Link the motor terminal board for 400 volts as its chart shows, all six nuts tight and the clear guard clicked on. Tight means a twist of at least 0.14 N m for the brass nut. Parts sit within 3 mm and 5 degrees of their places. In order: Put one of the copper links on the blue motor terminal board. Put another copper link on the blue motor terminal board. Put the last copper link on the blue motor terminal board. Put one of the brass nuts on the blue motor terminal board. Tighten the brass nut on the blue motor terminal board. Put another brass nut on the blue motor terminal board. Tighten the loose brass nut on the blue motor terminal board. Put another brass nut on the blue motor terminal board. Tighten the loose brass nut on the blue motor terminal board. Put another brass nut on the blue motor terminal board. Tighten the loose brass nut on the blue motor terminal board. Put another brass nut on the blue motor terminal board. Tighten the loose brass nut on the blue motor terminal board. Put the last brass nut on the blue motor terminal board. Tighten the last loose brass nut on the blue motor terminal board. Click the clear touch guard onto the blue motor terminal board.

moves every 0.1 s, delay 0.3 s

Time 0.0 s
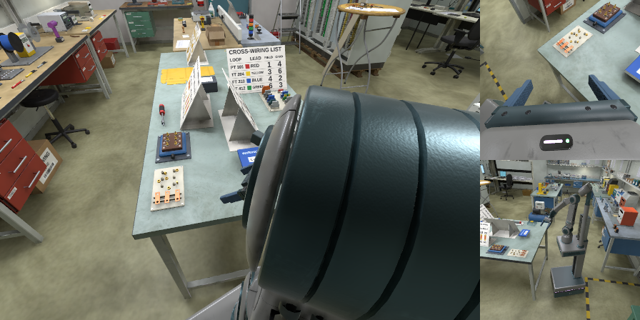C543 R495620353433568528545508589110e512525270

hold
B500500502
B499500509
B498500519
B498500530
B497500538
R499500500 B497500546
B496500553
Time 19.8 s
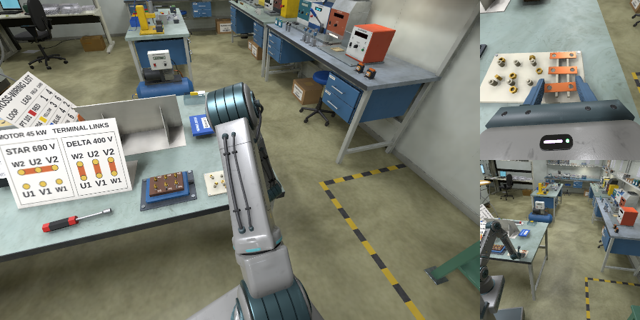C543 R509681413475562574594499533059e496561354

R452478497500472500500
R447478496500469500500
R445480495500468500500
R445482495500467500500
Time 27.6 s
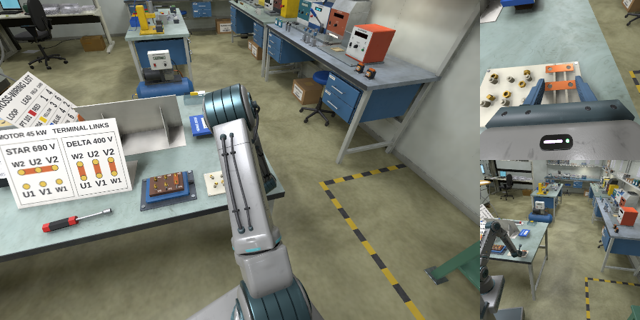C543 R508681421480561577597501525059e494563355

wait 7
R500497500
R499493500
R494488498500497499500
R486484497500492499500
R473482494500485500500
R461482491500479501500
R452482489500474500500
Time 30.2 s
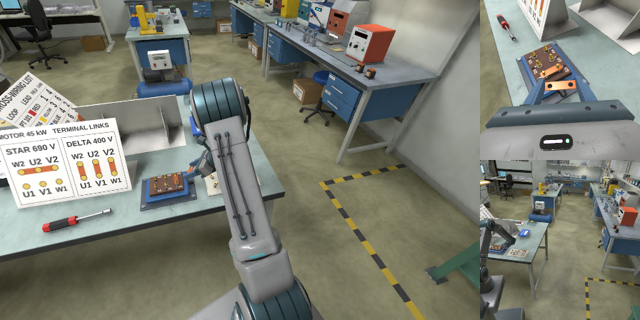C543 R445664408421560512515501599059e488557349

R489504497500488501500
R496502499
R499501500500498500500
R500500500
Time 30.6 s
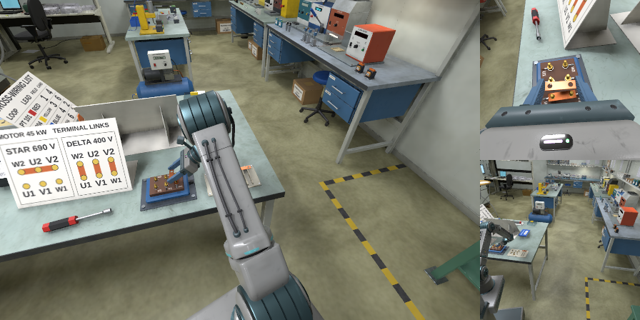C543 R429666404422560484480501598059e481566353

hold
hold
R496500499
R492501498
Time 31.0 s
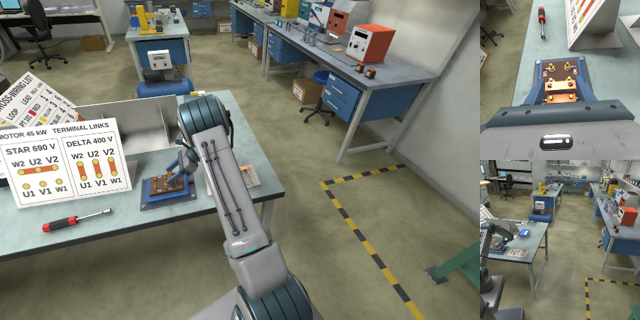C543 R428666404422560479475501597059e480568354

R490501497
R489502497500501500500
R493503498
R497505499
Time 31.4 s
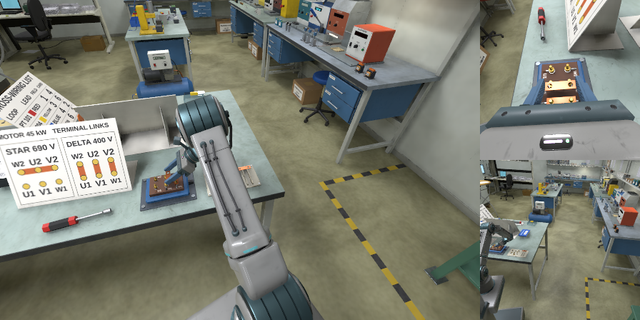C543 R426667404422560479475501597059e480568354

R499506500
R500507500
R500507500
R501507500
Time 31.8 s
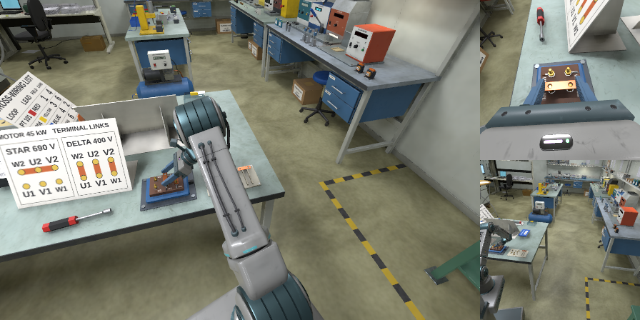C543 R423668403422560480476501597059e478569354

hold
hold
hold
R500500500500500500514
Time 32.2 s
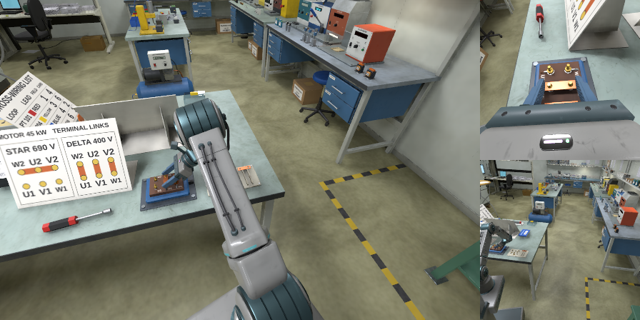C543 R423671403422560480476501597059e478571355

R500500500500500500511
hold
hold
hold
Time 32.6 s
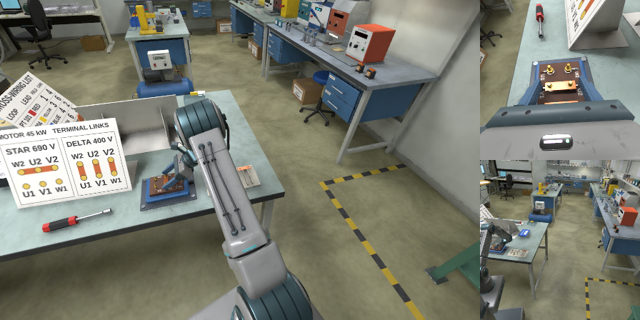C543 R423671403422560480476501597072e478571355

hold
R500496500
R501492500
R506488502500503500500
R513486505500506500500
R526487510500513500500
R539491515500520500500e517480492
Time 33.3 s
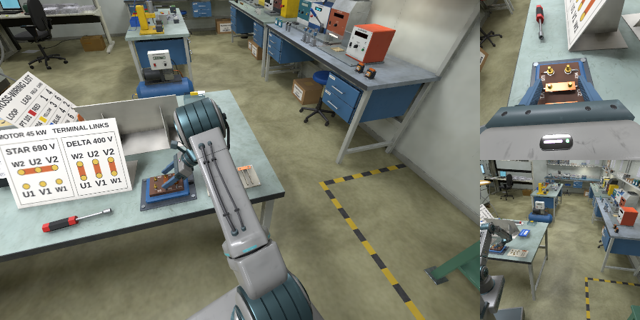C543 R424670403422560480476501597070e478570355

R549494518500525501500e520480492
R554496520500528501500e522481493
R556498520500529500500e521483493
R556498520500528500500e519486494
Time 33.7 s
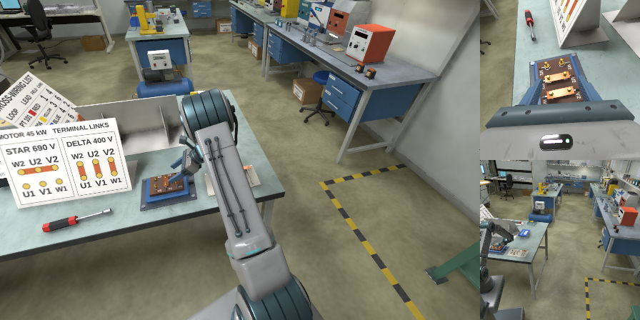C543 R437664408420560499499501600070e486561351

R555502521500528500500e516491496
R555505521500528500500e513495499
R555509520500529500500
R555511520500529500500
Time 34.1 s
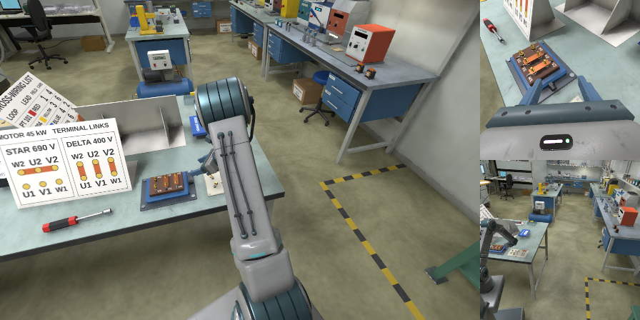C543 R458663415425559528536501593070e492556349

R555512520500529500500
R554512520500528500500
R548514517500527500500
R538515514500526500500
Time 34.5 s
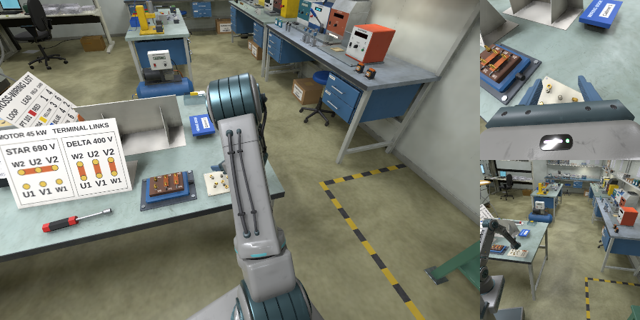C543 R482667423443560557571501570070e497555349

R523512509501520500500
R511509504501513499500
R503505501500506499500
R500502500500502500500
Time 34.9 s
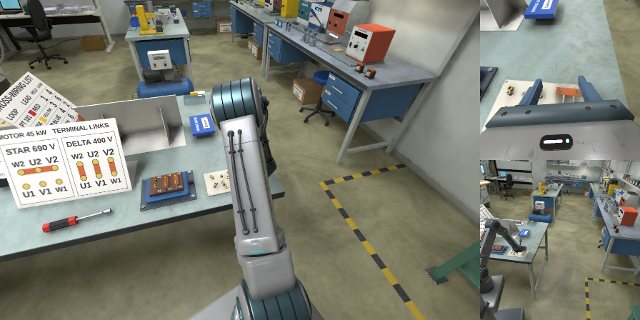C543 R504673430473560576594501533070e497560353

hold
hold
hold
hold
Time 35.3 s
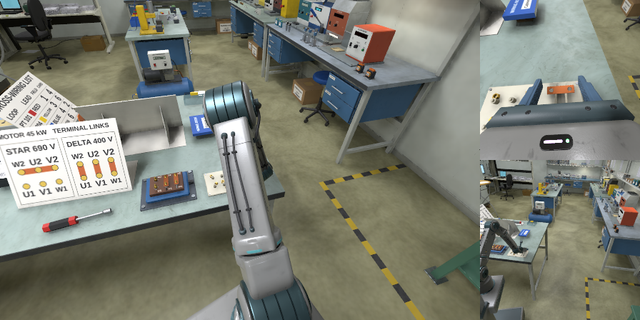C543 R506675431480559578597500525070e495561354

R500503500
R499506500
R499510500
R500512499
R500511499
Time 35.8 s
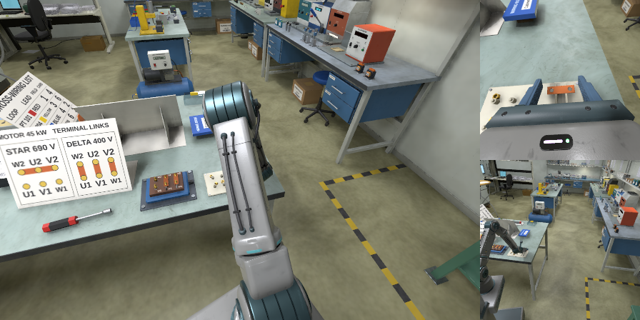C543 R506675431480559578597500525070e494561354

R500507500
hold
R500501500
R500500500499500500460
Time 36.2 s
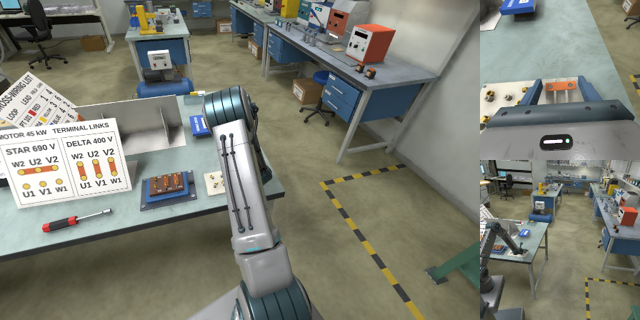C543 R506680431480559578597500525070e494565356

R500500500499500500460
R500500500500500500460
R500500500500500500490
R500500500500500500490
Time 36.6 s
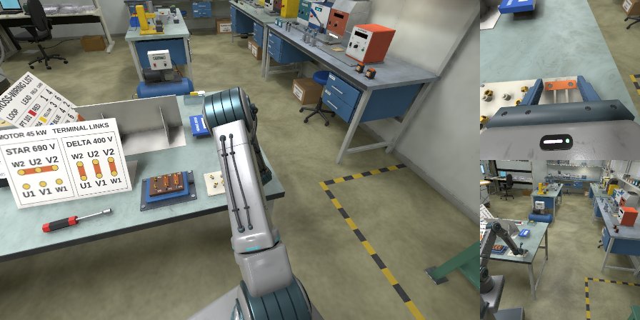C543 R505681431480560578597500525059e494565357

R500500500500500500490
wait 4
R500496500
R498492500500499500500
R492487497500496500500
R482483494500491500500
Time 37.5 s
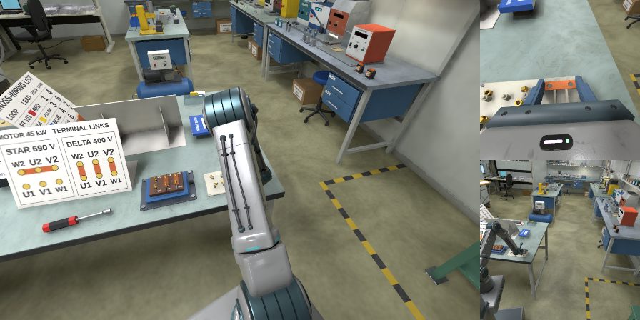C543 R505681431480560578597500525059e494565357

R467481488500484500500
R455482484500478500500e499485487
R448483482500474500500
R445484481500472500500
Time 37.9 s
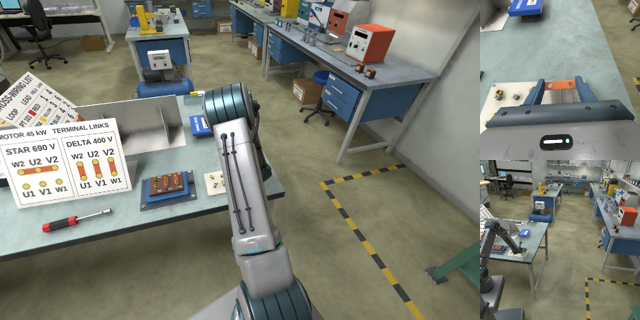C543 R502676430475560576595500531059e494561354

R445484481500471500500
R445485480500471500500
R444488480500472501500
R443493480500472501500
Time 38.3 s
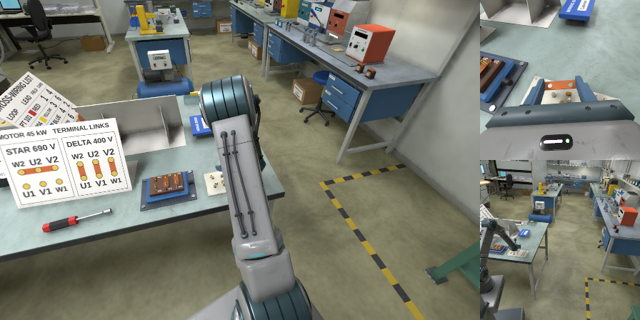C543 R480669423450560562578500563059e494555348

R443497480500472500500
R444500479500472500500e481512505
R444502479500472500500
R445503479500472500500
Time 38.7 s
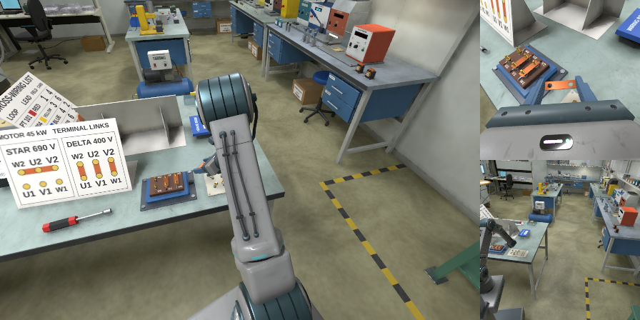C543 R453664414426559533541501591059e490555347

R450503482500473500500
R459504484500476500500
R473505489500482501500
R486505495500488501500
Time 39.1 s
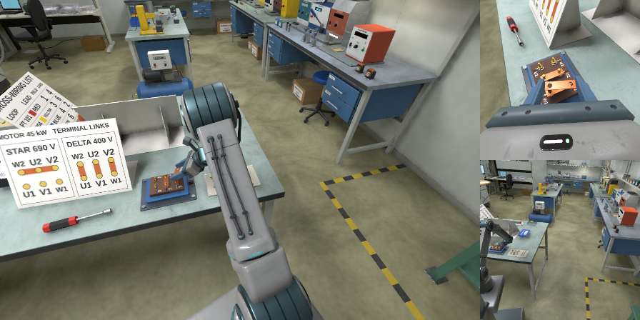C543 R429665405419559500500501600059e481562350

R496503499500494500500
R499501500500498500500
hold
hold
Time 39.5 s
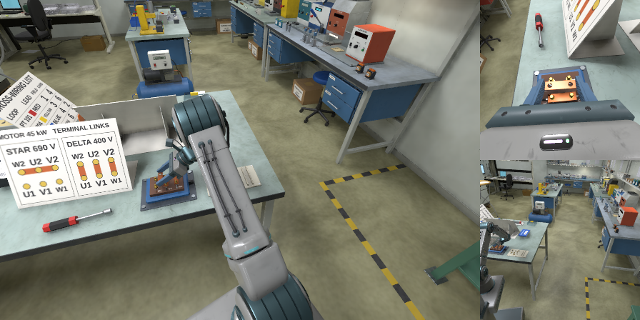C543 R419666402421559481477501597059e478568353

R497500499
R493500498
R490500497
R489501497
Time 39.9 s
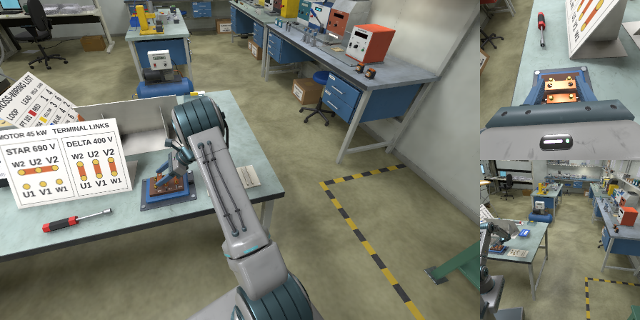C543 R419667402422559479475501597059e477569353

R492503498
R497505499
R499507500
R500508500
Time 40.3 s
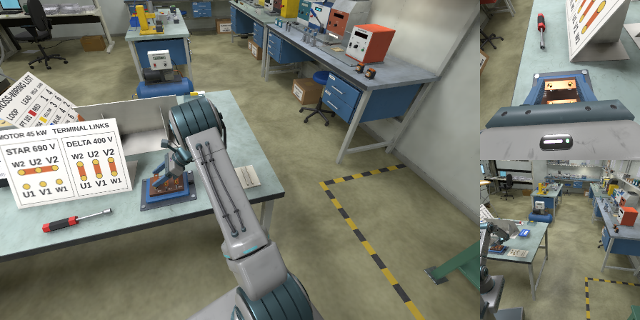C543 R415667401422559479475501597059e476569353

R500507500
R501506500
hold
R500501500
